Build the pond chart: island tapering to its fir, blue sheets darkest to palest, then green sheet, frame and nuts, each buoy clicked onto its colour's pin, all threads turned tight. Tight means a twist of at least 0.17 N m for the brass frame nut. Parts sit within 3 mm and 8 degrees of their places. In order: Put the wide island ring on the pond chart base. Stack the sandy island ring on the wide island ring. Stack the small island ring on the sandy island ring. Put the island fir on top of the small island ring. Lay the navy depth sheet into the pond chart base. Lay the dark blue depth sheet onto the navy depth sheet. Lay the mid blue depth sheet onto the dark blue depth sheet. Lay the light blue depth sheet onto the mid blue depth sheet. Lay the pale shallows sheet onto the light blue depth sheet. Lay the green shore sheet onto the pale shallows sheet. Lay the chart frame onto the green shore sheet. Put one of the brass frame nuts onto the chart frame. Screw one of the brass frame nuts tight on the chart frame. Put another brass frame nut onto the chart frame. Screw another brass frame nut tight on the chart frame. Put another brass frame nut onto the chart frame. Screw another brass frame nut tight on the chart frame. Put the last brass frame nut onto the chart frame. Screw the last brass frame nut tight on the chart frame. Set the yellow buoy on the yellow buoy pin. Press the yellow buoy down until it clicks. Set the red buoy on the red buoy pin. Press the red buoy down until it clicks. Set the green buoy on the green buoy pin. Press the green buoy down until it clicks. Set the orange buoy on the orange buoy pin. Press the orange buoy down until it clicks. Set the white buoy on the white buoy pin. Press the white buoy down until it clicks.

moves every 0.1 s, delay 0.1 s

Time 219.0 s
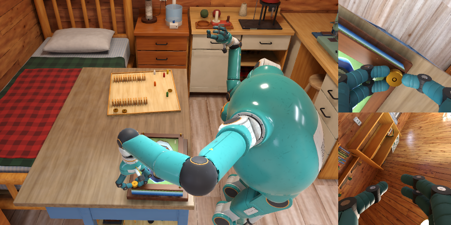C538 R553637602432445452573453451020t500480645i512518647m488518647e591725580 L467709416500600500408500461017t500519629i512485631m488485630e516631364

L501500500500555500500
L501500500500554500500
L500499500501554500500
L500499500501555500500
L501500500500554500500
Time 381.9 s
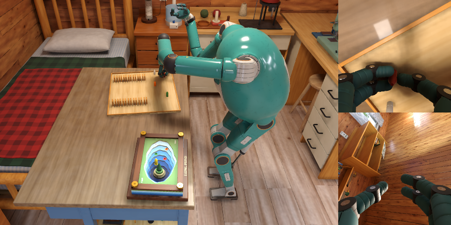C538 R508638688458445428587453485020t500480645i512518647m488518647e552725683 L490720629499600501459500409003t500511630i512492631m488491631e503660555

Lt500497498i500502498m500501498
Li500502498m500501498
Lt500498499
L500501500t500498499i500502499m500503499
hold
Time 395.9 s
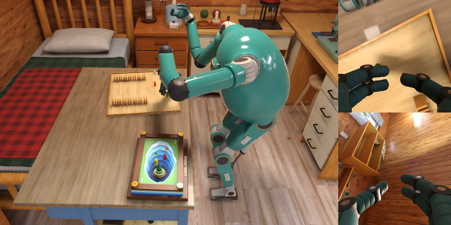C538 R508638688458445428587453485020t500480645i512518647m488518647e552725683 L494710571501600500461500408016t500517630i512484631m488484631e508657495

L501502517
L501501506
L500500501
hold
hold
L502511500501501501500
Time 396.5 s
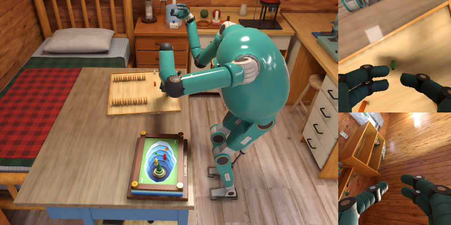C538 R508638688458445428587453485020t500480645i512518647m488518647e552725683 L494711577500600500459500409016t500517630i512484631m488484631e505659504

L503521500
L502522499
L501517500
L501510500
L500503500
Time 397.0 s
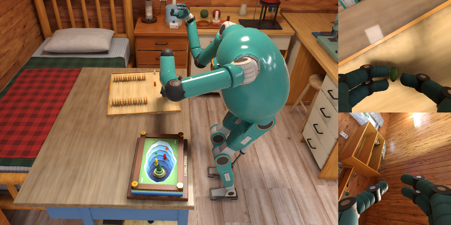C538 R508638688458445428587453485020t500480645i512518647m488518647e552725683 L495719577500600500458500409016t500517630i512484631m488484631e505664503

hold
Lt500496500i500504500m500504500
Lt500495500i500505500m500505500
L500501500i500505500m500505500
Lt500496500i500505500m500505500
Lt500496500i500505500m500505500
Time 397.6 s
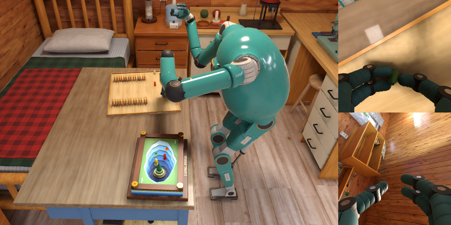C538 R508638688458445428587453485020t500480645i512518647m488518647e552725683 L495720577500600500458500409007t500513630i512488631m488489631e505664503

Lt500499500i500505500m500505500
Lt500500499i500501499m500501499
Lt500498497i500501498m500502498
Lt500496497i500502498
hold
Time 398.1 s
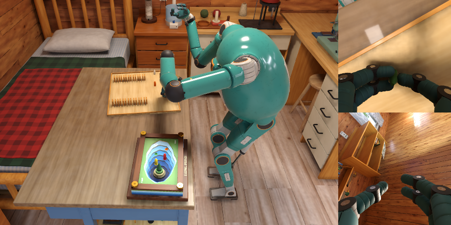C538 R508638688458445428587453485020t500480645i512518647m488518647e552725683 L495720577500600500458500409003t500512630i512492631m488492631e505664503

Lm500503498
Li500503499
hold
Lm500503499
hold
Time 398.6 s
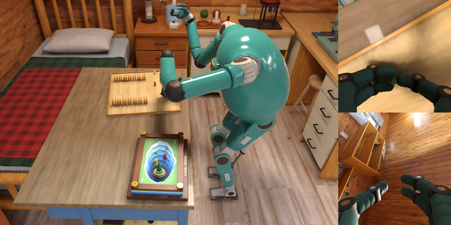C538 R508638688458445428587453485020t500480645i512518647m488518647e552725683 L495720577500600500458500409001t500510629i512493630m488492630e505664503

hold
L500495500
L500489499
L499481496
L498475491
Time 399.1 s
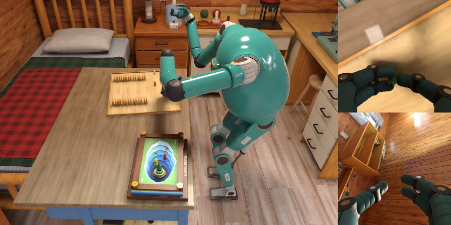C538 R508638688458445428587453485020t500480645i512518647m488518647e552725683 L495718577500600500458500409001t500510629i512493630m488492630e505663503

L496475475500502500500
L494477459500503500500
L493480450500503499500
L492482446500504499500
L491485446500504500500
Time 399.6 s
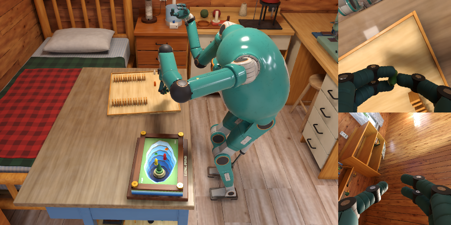C538 R508638688458445428587453485020t500480645i512518647m488518647e552725683 L493705561500600501455501411001t500510629i512493630m488492630e512655488

L491488445499504500500e532484464
L492490444499504500500
L492492443500503500500
L492494443500503500500
L491495443499504500500
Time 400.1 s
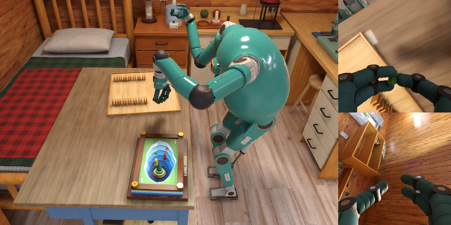C538 R508638688458445428587453485020t500480645i512518647m488518647e552725683 L488699530500600501449501414001t500510629i512493630m488492630e531648468

L491497444499504500500
L492499444500504500500
L492501443500504500500
L492504443500504500500
L493508444499504500500
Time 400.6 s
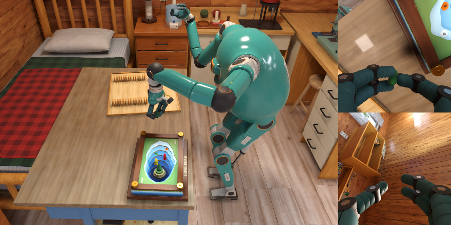C538 R508638688458445428587453485020t500480645i512518647m488518647e552725683 L484697499500600501443501418001t500510629i512493630m488492630e547643459

L494511445499503500500
L494512448499503500500
L495511453500503500500
L496509465
L497506477499502501500
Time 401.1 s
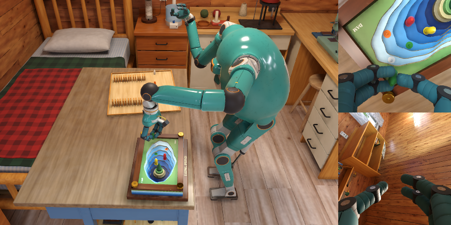C538 R508638688458445428587453485020t500480645i512518647m488518647e552725683 L480703470500600501438501422001t500510629i512493630m488492630e554643456

L498503489
hold
hold
L500500500
hold
L502501499501500499500
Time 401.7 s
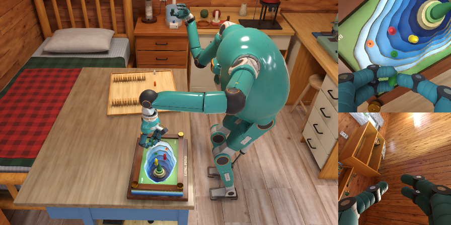C538 R508638688458445428587453485020t500480645i512518647m488518647e552725683 L480704464499600500436500423001t500510629i512493630m488492630e554643456

L503503498
L504504497501500499500
L503504497501500499500
L503503497501500499500
L503504498501500499500
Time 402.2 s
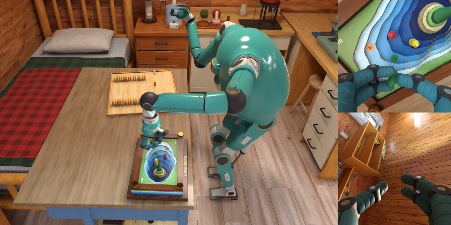C538 R508638688458445428587453485020t500480645i512518647m488518647e552725683 L481706463501600502436502423001t500510629i512493630m488492630e555643456

L504504497501500499500
L503504497501500499500
L503504497501499499500
L503504498501500499500
L503504498501500499500
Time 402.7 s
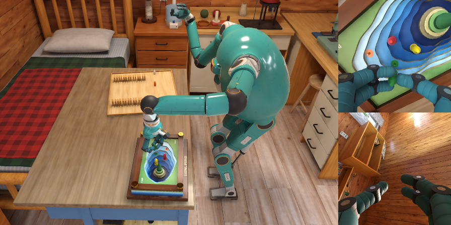C538 R508638688458445428587453485020t500480645i512518647m488518647e552725683 L483708461503600504437505423001t500510629i512493630m488492630e555643456

L503504498501500499500
L503504497501500499500
L502504498
L501505499501500500500
L500506500
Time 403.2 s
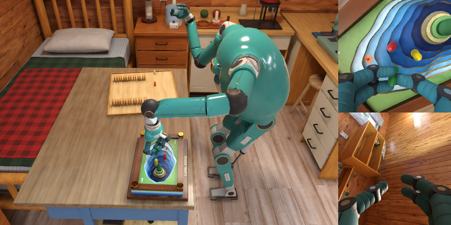C538 R508638688458445428587453485020t500480645i512518647m488518647e552725683 L484710460504600506437507423001t500510629i512493630m488492630e556643456

L500506501
L500505501
hold
hold
hold
